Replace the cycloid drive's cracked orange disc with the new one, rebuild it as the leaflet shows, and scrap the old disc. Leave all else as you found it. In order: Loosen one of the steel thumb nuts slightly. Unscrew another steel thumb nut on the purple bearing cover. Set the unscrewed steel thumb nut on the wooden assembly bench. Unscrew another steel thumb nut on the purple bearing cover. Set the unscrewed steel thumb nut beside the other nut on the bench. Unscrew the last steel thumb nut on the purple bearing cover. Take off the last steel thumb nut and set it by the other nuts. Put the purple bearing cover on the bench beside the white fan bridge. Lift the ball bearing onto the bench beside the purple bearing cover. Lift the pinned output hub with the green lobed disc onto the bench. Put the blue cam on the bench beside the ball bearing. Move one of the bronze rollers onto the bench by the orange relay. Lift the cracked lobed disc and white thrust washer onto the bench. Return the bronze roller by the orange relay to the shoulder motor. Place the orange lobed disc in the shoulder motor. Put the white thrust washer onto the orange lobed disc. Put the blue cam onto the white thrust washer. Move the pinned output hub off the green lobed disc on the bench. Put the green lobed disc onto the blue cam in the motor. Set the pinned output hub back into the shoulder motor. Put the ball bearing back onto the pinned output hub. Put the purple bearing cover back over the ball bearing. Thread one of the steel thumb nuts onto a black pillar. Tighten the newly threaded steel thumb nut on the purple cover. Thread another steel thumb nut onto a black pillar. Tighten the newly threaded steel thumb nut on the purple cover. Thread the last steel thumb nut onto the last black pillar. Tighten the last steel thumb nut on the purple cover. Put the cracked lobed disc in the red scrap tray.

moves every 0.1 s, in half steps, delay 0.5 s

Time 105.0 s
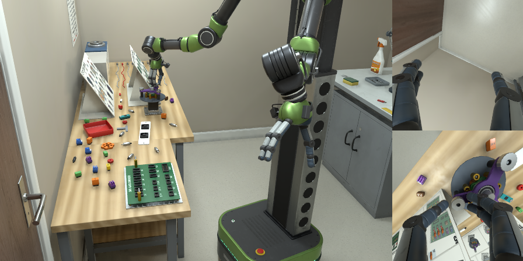C526 R445676771496600494449492414034t500474645i512525646m488525646e518600729 L557618459485588455588533535126t500575645i512426647m488426647e583588554

R504498499499594498500
R504498499500596500500
R503498501500596500500
R502498499498594501500
R503498498498594501500
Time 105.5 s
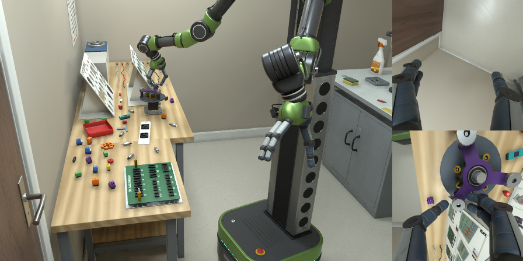C526 R445676771493600498405493470034t500474645i512525646m488525646e509594734 L557618459485588455588533535126t500575645i512426647m488426647e583588554

R503498498498594501500
R502498499500594500500
R502498499500594500500
R501500497500594500500
R500500500498594501500
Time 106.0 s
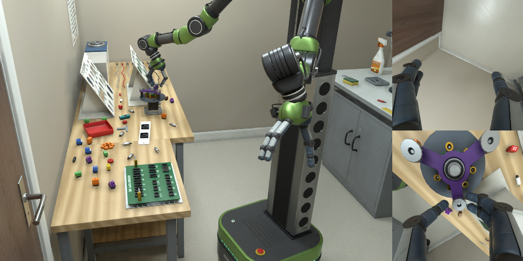C526 R445676771494600503410493542034t500474645i512525646m488525646e505589739 L557618459485588455588533535126t500575645i512426647m488426647e583588554

R500498500498594501500
R500498500498596501500
R500498500500596500500
R493498500501594502500
R485498503502594503500
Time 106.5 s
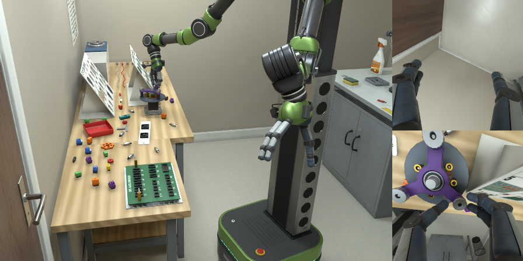C526 R445676770498600507461492592034t500474645i512525646m488525646e510592741 L557618459485588455588533535126t500575645i512426647m488426647e583588554

R480498506503596505500
R475498513505598507500
R479502515503598505500t500497501
R495506506501596502500
R503502505501596502500
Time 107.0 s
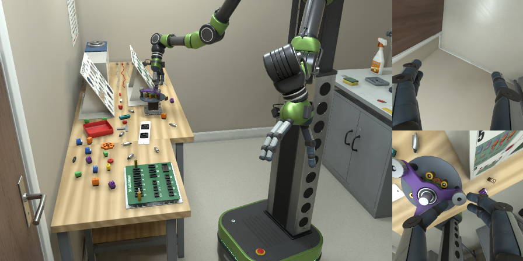C526 R448676769505600506532493594034t500474645i512525646m488525646e519599738 L557618458485588455587534535126t500575645i512426647m488426647e583588554

R505498504501592502500
R504496502501586502500
R501498502503576501500
R498500501503562501500
R497500502503546501500
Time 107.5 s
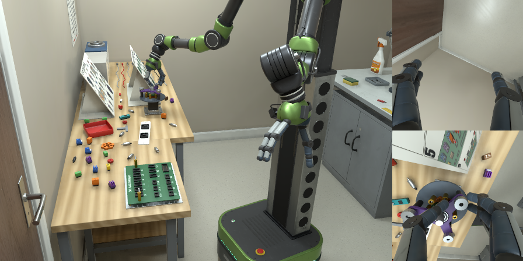C526 R444677770507600502588493548034t500474645i512525646m488525646e527604733 L556618459485588455588533535126t500575645i512426647m488426647e583588554

R499500503501532502500
hold
hold
hold
R501498502500500500500
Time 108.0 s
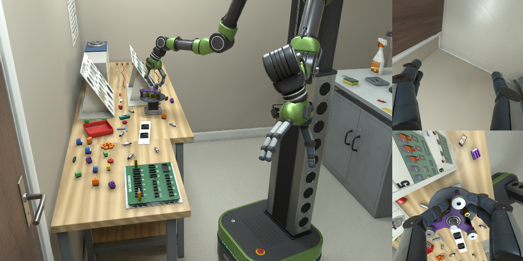C526 R444676770507600499599493490034t500474645i512525646m488525646e532606728 L557618458485588455588533535126t500575645i512426647m488426647e583588554

R500500500
hold
Rt500504500i500497500m500496500
Rt500505500i500496500
Rm500495500
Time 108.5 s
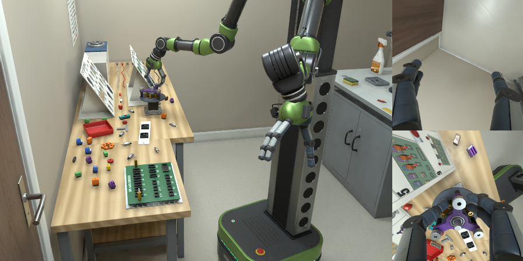C526 R444676771506600499598494479034t500474645i512525646m488525646e533607727 L557618459485588455588533535126t500575645i512426647m488426647e583588554

Rt500505500i500496500m500496500
Rt500505500i500496500m500496500
Rt500505500i500496500m500496500
Rt500505500i500501500m500496500
Rt500499500m500495500
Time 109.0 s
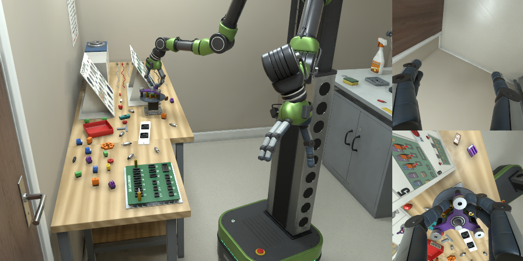C526 R444676771506600499598493479027t500478645i512522646m488522646e532607727 L556618459485588455588533535126t500575645i512426647m488426647e583588554

Rt500503499i500497499m500498499
Rt500508497i500491498m500494498
Rt500512495i500489497m500492497
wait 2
R501498502500494500500
R503498501500486500500
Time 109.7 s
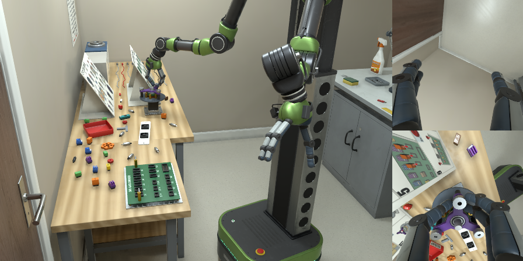C526 R444676770506600499598493479019t500483645i512521646m488517647e533607727 L557618459485588455588533535126t500575645i512426647m488426647e583588554

R503498501500472500500m500492497
R503498501500462500500
R503498501500452500500
R503498501500448500500
R503498501500446500500i500490497
R503498501498446501500t500512496i500488497m500491497
R503498501498444501500t500514495i500487496m500490496
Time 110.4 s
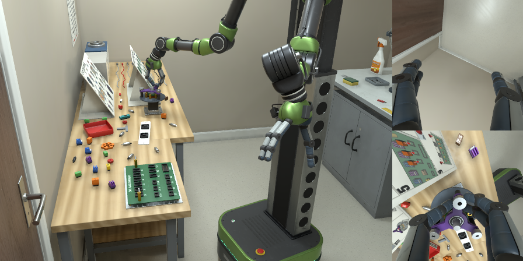C526 R444677770507600499599493487016t500484645i512520646m488516646e532607727 L557618459485588455588533535126t500575645i512426647m488426647e583588554

R503498501499444498500t500514494m500490496
R503498501499446498500i500489496
R503498501500446500500t500512495m500493498
R503498501498446501500
R504498499500444500500
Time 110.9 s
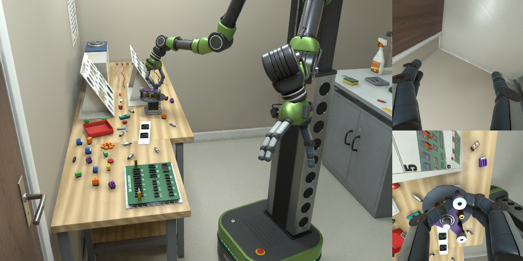C526 R444676770507600502596493526014t500486644i512520646m488514646e531606730 L557618459485588455588533535126t500575645i512426647m488426647e583588554

R503500501500444500500
R504500502500446500500
R504500502499446498500
R502500503499446498500
R501500502499446498500
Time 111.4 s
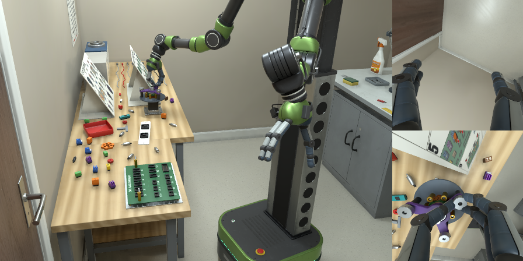C526 R444676770505600505577493564009t500489643i512517646m488511645e527603733 L557618459485588455588533535126t500575645i512426647m488426647e583588554

R501500502500446500500
R501500502500444500500
R501500502500444500500
R501500502500444500500
R501500502500446500500
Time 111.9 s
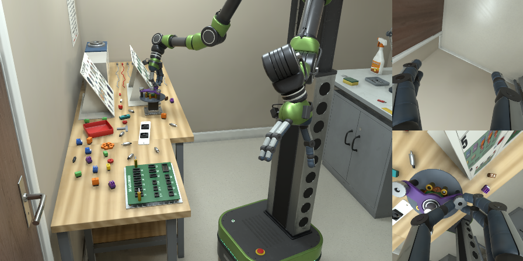C526 R445676770503600507543493590009t500489643i512517646m488511645e522600737 L557618459485588455588533535126t500575645i512426647m488426647e583588554

R499500503500446500500
R499500503500446500500
R499498503500444500500
R501498502500444500500
R501498502502444499500
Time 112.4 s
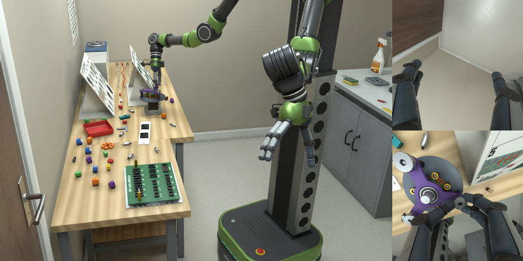C526 R445676770500600507502493600009t500489643i512517646m488511645e516596740 L557618459485588455588533535126t500575645i512426647m488426647e583588554

R498500501502446499500
R500500500502446499500
R500500500500444500500
R498498501500444500500
R498498501500444500500
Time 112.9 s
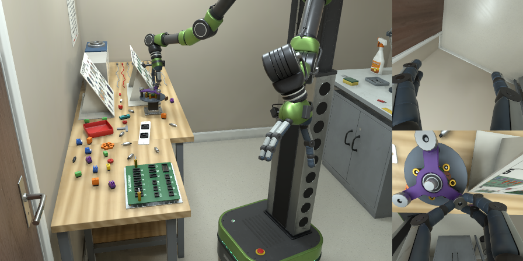C526 R446676770497600506461493592009t500489643i512517646m488511645e511593741 L557618459485588455588533535126t500575645i512426647m488426647e583588554

R497500499500444500500
R497500499502444499500
R497500499503444501500
R497498499501444502500
R499500498501444502500
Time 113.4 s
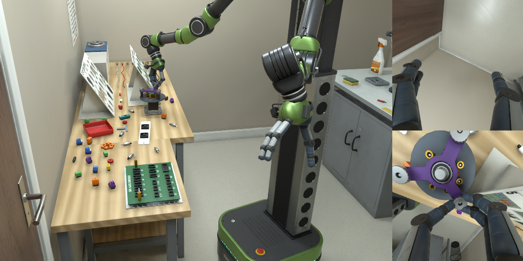C526 R446676771495600504426493567009t500489643i512517646m488511645e507590741 L557618459485588454588533535126t500575645i512426647m488426647e583588554

R499500498500444500500
R499500498500444500500
R499500498500444500500
R498500497501444502500
R498500497503444501500
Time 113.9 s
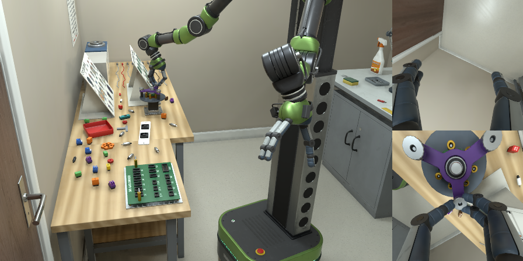C526 R446676771494600502405493530009t500488644i512517646m488511645e505589739 L557618459485588454588533535126t500575645i512426647m488426647e583588554

R498500497501444502500
R498500497501444502500
R498500497501444502500
R499500496501444502500
R499500496501444502500
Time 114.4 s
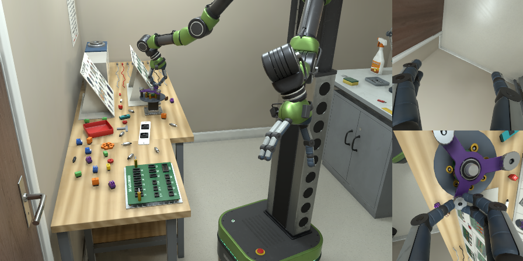C526 R446676772494600498401493488009t500488644i512517646m488511645e506591737 L557618459485588454588533535126t500575645i512426647m488426647e583588554

R499500496501444502500
R499500496500444500500
R499500496500444500500
R499500496501444502500
R499500496501444502500
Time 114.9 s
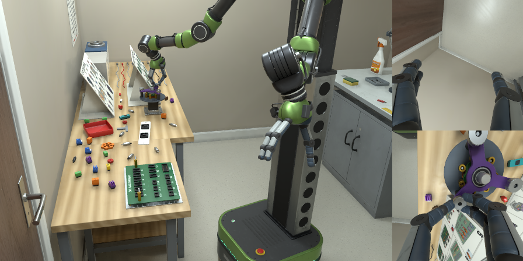C526 R445676772494600496415493448009t500488644i512516646m488511645e510595733 L557618459485588454588533535126t500575645i512426647m488426647e583588554

R499500496501444502500
R499500496501444502500
R501502494501444502500
R501502494501444502500
R501502494500446500500
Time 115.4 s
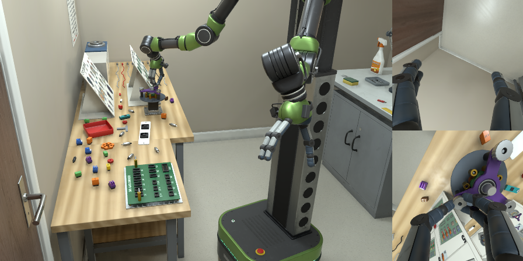C526 R445676772497600494444493417009t500488644i512516646m488511645e515599730 L556618459485588454588533535126t500575645i512426647m488426647e583588554

R501500494498446501500
R501500494498444501500
R501500494499444503500
R504500495501444502500
R504500495499446503500
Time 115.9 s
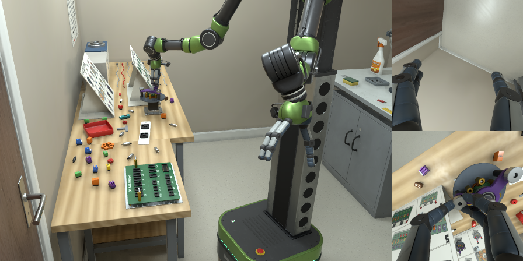C526 R444676772500600493484493402009t500488644i512516646m488511645e521602727 L557618459485588454588533535126t500575645i512426647m488426647e583588554

R504500495499446503500
R504500495498446501500
R504500495500446500500
R504498495500452500500
R504498495499462503500
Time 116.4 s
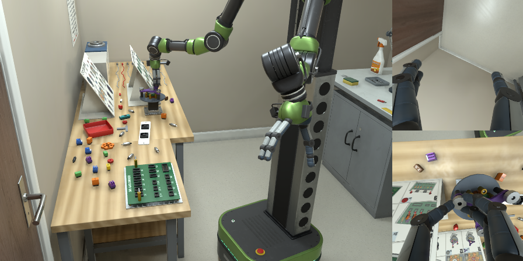C526 R444676772502600493526493404009t500487644i512516646m488510645e526605726 L556618459485588454588533535126t500575645i512426647m488426647e583588554

R505498497499474503500
R503498498498484501500t500514494m500495498
hold
R503498498500498500500
hold
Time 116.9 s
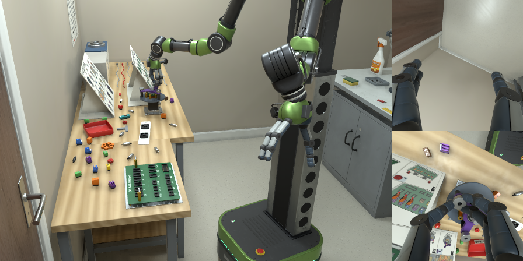C526 R444676771505600495562493422009t500487644i512516646m488510645e530606725 L556618459485588454588533535126t500575645i512426647m488426647e583588554

hold
hold
hold
hold
hold
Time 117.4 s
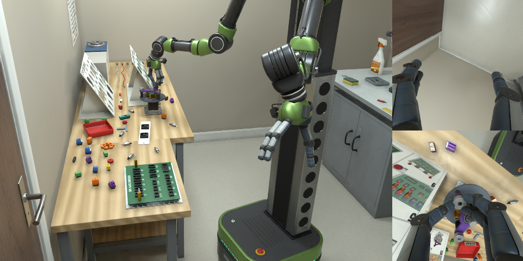C526 R444676771505600495572493431009t500487644i512516646m488510645e531607726 L556618459485588454588533535126t500575645i512426647m488426647e583588554

hold
Rt500511495i500492497m500496498
Rt500504498i500497499m500498499
Rt500499500i500501500m500501500
Rt500498500i500502500m500502500
Rt500497500i500503500m500503500
Rt500497500i500504500m500505500
R503500501t500491500i500507500m500512500
Rt500489500i500505500m500512501
Rt500493501
Ri500502501m500504501
Rm500501501
hold
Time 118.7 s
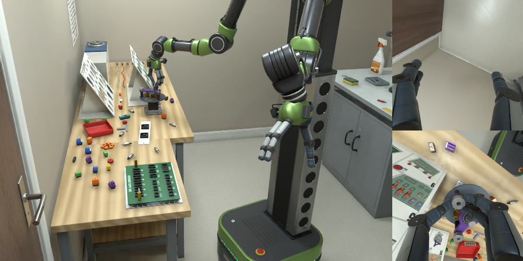C526 R444676771505600496572493431017t500483644i512519646m488514645e531607725 L557618459485588455588533535126t500575645i512426647m488426647e583588554

hold
R501498502500508500500
R501498502500518500500
R501500502500532500500
R503500501500544500500
R504500502500560500500
R504500502500574500500
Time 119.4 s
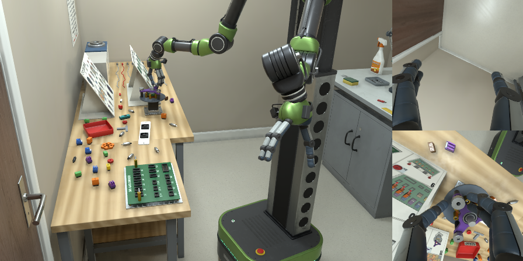C526 R444676771505600496572493431035t500474645i512525647m488525647e531607725 L557618459485588455588533535126t500575645i512426647m488426647e583588554

R505498504500586500500
R502498503500592500500
R503498505500594500500
R502498503500594500500
R504498502500594500500
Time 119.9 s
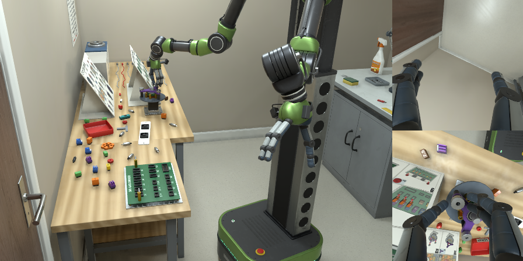C526 R444676771504600494551493414035t500474645i512525647m488525647e530606725 L557618459485588455588533535126t500575645i512426647m488426647e583588554

R506500501500594500500
R504500499500596500500
R504498499499596498500
R503498501499594498500
R504498499499594498500
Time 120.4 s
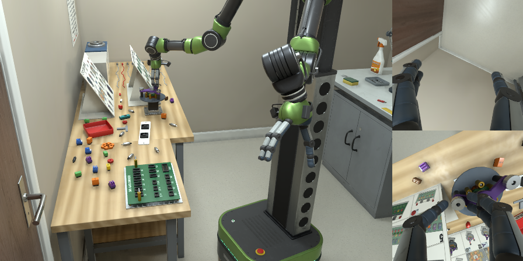C526 R445676771499600493484493402034t500474645i512525647m488525647e522603727 L557618459485588455588533535126t500575645i512426647m488426647e583588554

R504498499499594498500
R504498499499594498500
R503498498500594500500
R503498498500594500500
R503498498500594500500
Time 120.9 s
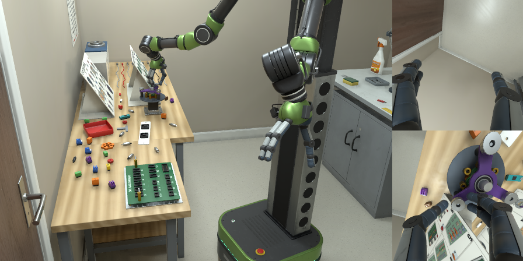C526 R445676771494600496422493438034t500474645i512525647m488525647e512596731 L557618459485588455588533535126t500575645i512426647m488426647e583588554

R502498499500594500500
R503500498497594499500
R502498499498594501500
R502498499498594501500
R502498499500596500500
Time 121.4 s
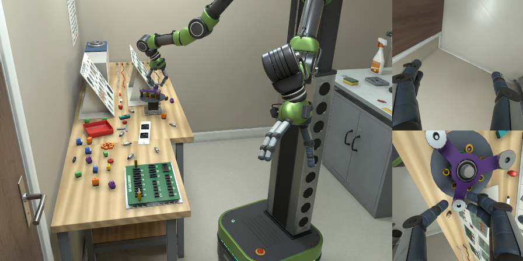C526 R445676771493600501401493507034t500474645i512525647m488525647e506591737 L557618459485588455588533535126t500575645i512426647m488426647e583588554

R502498499500596500500
R500498500498594501500
R500500500498594501500
R500500500498594501500
R500500500500594500500
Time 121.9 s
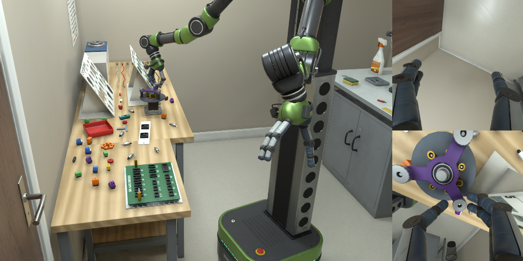C526 R445676770495600505431493572034t500474645i512525647m488525647e507590741 L557618459485588455588533535126t500575645i512426647m488426647e583588554

R494498502501594502500
R488498504502596503500t500501500
R481498508503596505500
R475498513503598505500
R476500514503598505500
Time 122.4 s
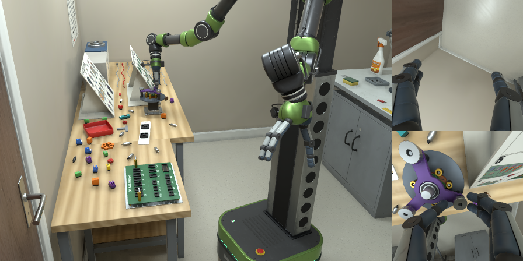C526 R446676770501600507497493600035t500473646i512525647m488525647e515596740 L557618459485588455588533535126t500575645i512426647m488426647e583588554

R495504506501598502500
R503502505503596501500
R505498504503592501500
R504498502503586501500
R501498502501574502500
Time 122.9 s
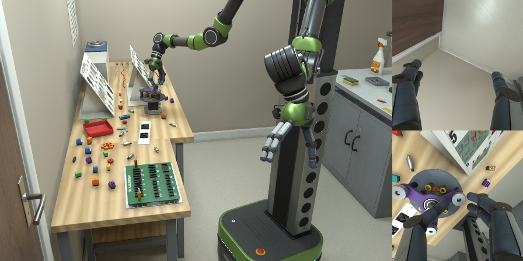C526 R445676769505600505564493576034t500475645i512525647m488525647e524602735 L557619458485588455587533535126t500575645i512426647m488426647e583588554

R498500501501562502500
R497500502501546502500
R499500503501532502500
hold
R504500502500506500500
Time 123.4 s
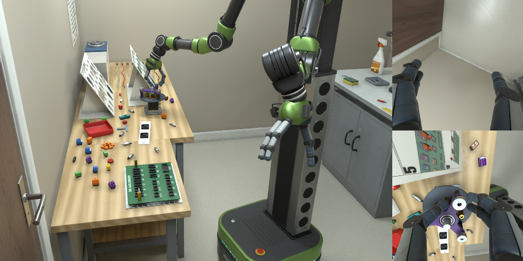C526 R444676771508600500599492514034t500474645i512525647m488525647e531606729 L557618459485588454588533535126t500575645i512426647m488426647e583588554

hold
hold
hold
Rt500504500i500495500m500495500
Rt500505500i500494500
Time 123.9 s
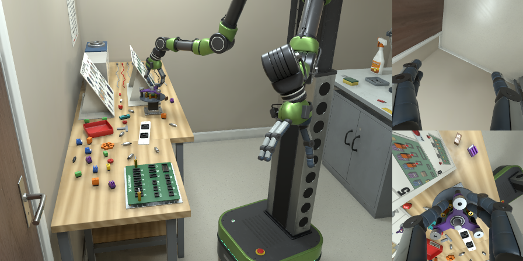C526 R444676771506600498598494480034t500474645i512525647m488525647e533607727 L556618459485588455588533535126t500575645i512426647m488426647e583588554

Rt500505500i500494500m500494500
R503498501t500505500i500494500m500494500
Rt500505500i500494500m500495500
Rt500505500i500499499m500494500
Rt500500499m500494500
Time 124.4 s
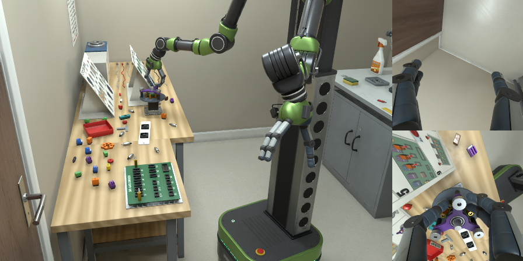C526 R444676771507600498598493479030t500476645i512523647m488523647e532607727 L557618459485588455588533535126t500575645i512426647m488426647e583588554

Rt500503499i500495499m500498499
Rt500507498i500491498m500496498
Rt500509497i500491498m500495497
Rt500508497m500494497
Rm500494498
hold
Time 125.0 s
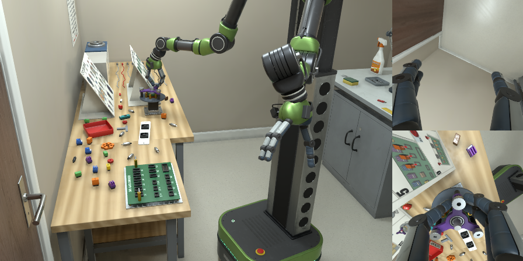C526 R444676771507600498598493479019t500481645i512519647m488516648e533607727 L557618459485588455588533535126t500575645i512426647m488426647e583588554

hold
R501498502500494500500
R500498500500486500500
R502498499500474500500
R502500499500462500500
R502500499500452500500
R502500499500448500500
R503498498500446500500
R502498499498446501500
